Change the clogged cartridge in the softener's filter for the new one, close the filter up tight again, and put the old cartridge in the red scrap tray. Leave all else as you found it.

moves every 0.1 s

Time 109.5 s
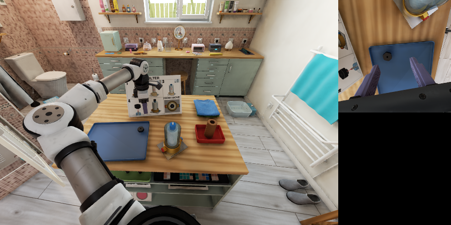C540 R465608392500600500519500402061e432554308 E494540

R470529518
R477537514500500501506
R482544510
R485545508
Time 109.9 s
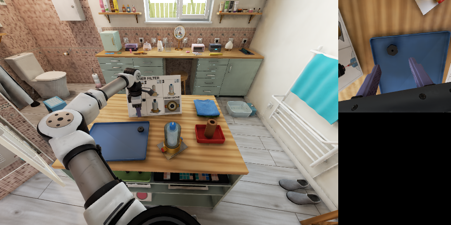C540 R455622398500600499519499402057e432562311 E494540

R489547506501500500500
R494548504e498528503
R497548502
R499548500
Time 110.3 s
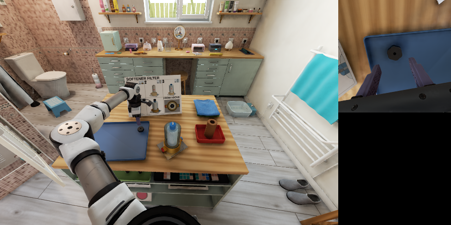C540 R451641400500600500519500402057e431573312 E494540

R500543500
R500538499
R500526500
R499517500
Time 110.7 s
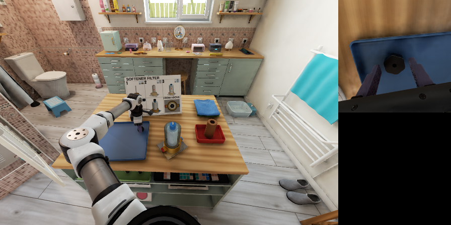C540 R451656399500600500519500402057e432580313 E494540

R500510501
R500509500
R500506500
R500504499
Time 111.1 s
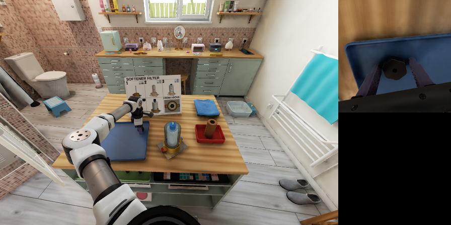C540 R451660400500600500519500402057e432582314 E494540

hold
hold
hold
R500500500500500500460
R500500500500500500460
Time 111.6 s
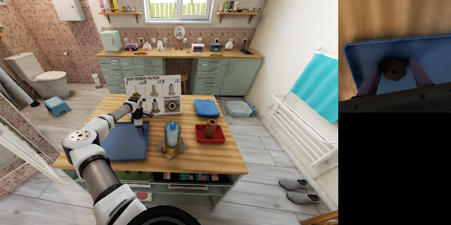C540 R451661399500600500519500402057e432583313 E494540

R500500500500500500460
R500500500500500500460
R500500500500500500490
R500500500500500500490
R500500500500500500490
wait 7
R500496500
